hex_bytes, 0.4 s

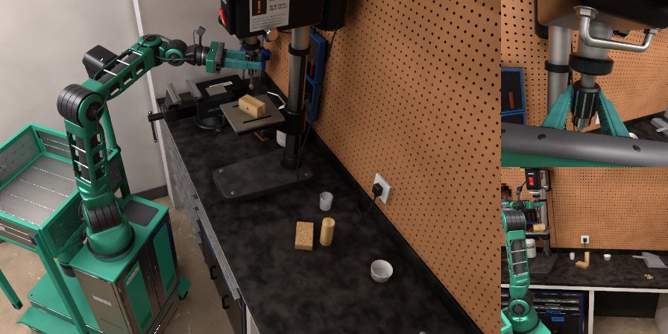R 17 766 1358, 99 9 -7, -7 0 -100, 43. Camera 1329, -1 68 74, 100 1 0

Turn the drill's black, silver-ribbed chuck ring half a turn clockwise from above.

7F87FA7F37FE7F37FD4C8
